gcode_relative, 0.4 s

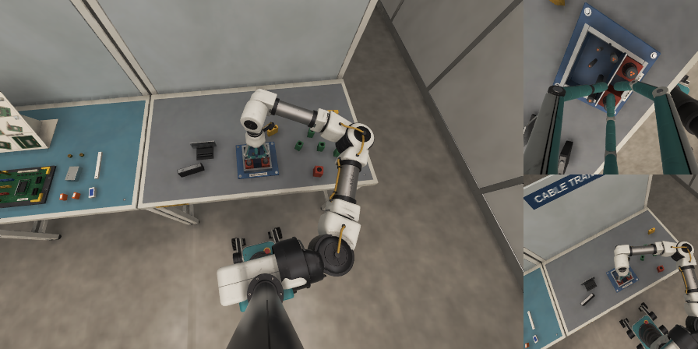R 516 -91 103, 1 -1 -100, -99 12 -1, 12, tips 0 -13 199, 11 7 200, -11 6 199. Base. Camera 96 -20 944, 35 -8 -93, -23 -97 0

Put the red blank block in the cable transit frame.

G91 G1 X-11.6 Y-28.7 Z15.3 A0.0 B0.1 C-1.6 S41.2
M100 (thumb) 0.0 -16.3 0.0
M100 (index) 14.7 8.6 0.0
M100 (middle) -15.5 8.1 0.1
